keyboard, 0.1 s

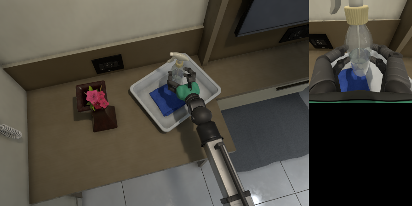R 99 891 556, -28 28 92, 96 0 29, 50, tips 18 -35 146, 18 31 146, -18 31 146, -18 -35 146. Camera 1078, -1 91 43, 100 1 0

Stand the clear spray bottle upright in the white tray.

> d14 f1 w13 e1 x15
